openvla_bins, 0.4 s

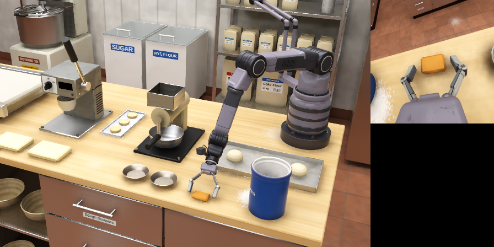R 55 233 1502, -31 88 -35, -92 -18 34, 77. Camera 1801, 2 -89 -45

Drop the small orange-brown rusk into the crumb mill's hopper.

128 128 128 128 128 128 74
